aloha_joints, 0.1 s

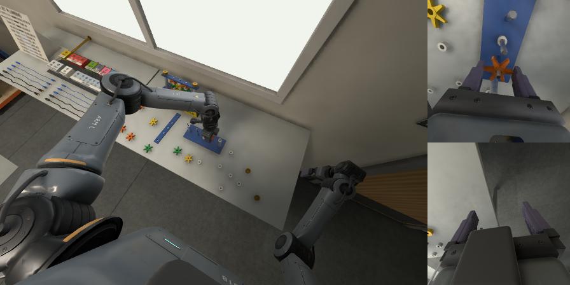R joints 19 5 15 81 -2 -100 -15, 525 -383 101, 0 0 -100, 0 -100 0, 94. L joints 78 31 -110 83 -63 -7 53, 495 197 94, 0 -1 -100, 100 2 0, 57. Torso joints 542. Base. Head 28 69. Camera 209 26 849, 32 17 -93, 46 -89 0
[1.364, 0.537, -1.918, 1.448, -1.098, -0.117, 0.930, 0.61, 0.333, 0.090, 0.268, 1.406, -0.027, -1.750, -0.256, 1.00, 0.542, 0.000, 0.000, 0.000, 0.482, 1.200]

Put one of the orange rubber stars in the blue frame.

[1.305, 0.498, -1.934, 1.363, -1.046, -0.128, 0.889, 0.57, 0.333, 0.090, 0.268, 1.406, -0.027, -1.750, -0.256, 1.00, 0.542, 0.000, 0.000, 0.000, 0.481, 1.200]
